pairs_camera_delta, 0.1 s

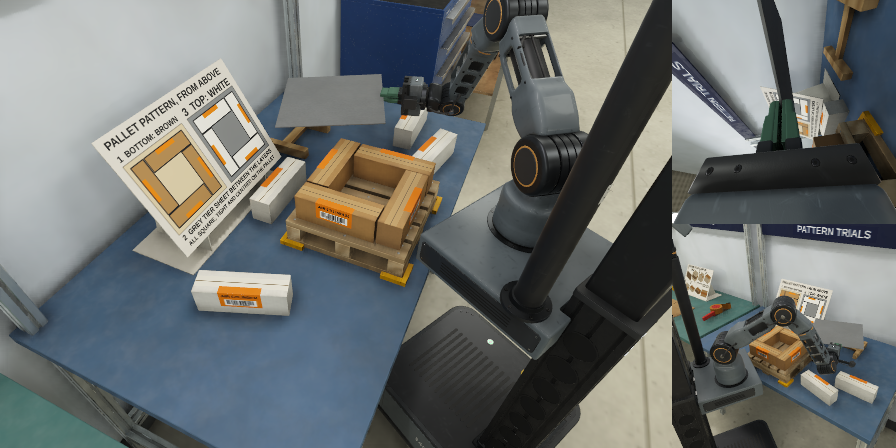R 140 -370 1226, -97 -13 19, 4 72 69, 2. Base. Camera 791, 0 -71 -70

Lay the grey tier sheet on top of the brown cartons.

position x=+16 y=+17 z=-25 rotation rx=+0.5 ry=-8.5 rz=-6.0 grip=-2 | base forward=+0 left=+0 turn_left=+0.0
